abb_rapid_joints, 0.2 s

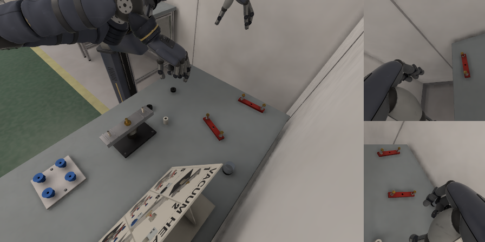R joints 50 116 -29 127 105 -63 21, 371 -407 258, 0 0 -100, 100 5 0, 38, tips 15 10 125, 15 82 126, 7 43 74, -10 40 66, -21 39 60. L joints 112 4 -78 84 -106 99 -102, 523 -84 313, 0 0 -100, -100 0 0, 96, tips 15 12 123, 21 -106 124, 4 -106 125, -13 -107 122, -28 -104 102. Torso joints 620. Base. Camera 487 -830 587, -12 61 -78, 97 23 3
T_ROB_R: MoveAbsJ [49.7,116.4,-29.1,127.1,105.2,-62.6,21.1], vmax, fine, tool0;
T_ROB_R: g_MoveTo 37.6;
T_ROB_R: Set_thumb [15.3,9.8,124.7];
T_ROB_R: Set_index [15.2,81.7,125.5];
T_ROB_R: Set_middle [6.5,43.1,74.0];
T_ROB_R: Set_ring [-9.9,39.9,66.4];
T_ROB_R: Set_little [-21.2,38.6,59.9];
T_ROB_L: MoveAbsJ [111.5,3.9,-78.5,84.5,-106.5,98.6,-102.2], vmax, fine, tool0;
T_ROB_L: g_MoveTo 96.0;
T_ROB_L: Set_thumb [15.1,12.0,123.1];
T_ROB_L: Set_index [21.1,-105.7,124.2];
T_ROB_L: Set_middle [4.0,-106.2,125.3];
T_ROB_L: Set_ring [-12.6,-106.9,121.5];
T_ROB_L: Set_little [-28.1,-104.4,102.2];
Set_torso [619.6];
Set_base [0.0,0.0,0.0];

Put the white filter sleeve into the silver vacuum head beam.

T_ROB_R: MoveAbsJ [52.7,119.1,-40.4,131.9,101.7,-54.4,19.7], vmax, fine, tool0;
T_ROB_R: g_MoveTo 33.2;
T_ROB_R: Set_thumb [15.3,9.8,123.7];
T_ROB_R: Set_index [15.2,80.7,125.5];
T_ROB_R: Set_middle [6.6,43.1,73.8];
T_ROB_R: Set_ring [-9.9,40.0,66.2];
T_ROB_R: Set_little [-21.2,39.6,58.9];
T_ROB_L: MoveAbsJ [111.6,3.8,-78.5,84.4,-106.5,98.6,-102.3], vmax, fine, tool0;
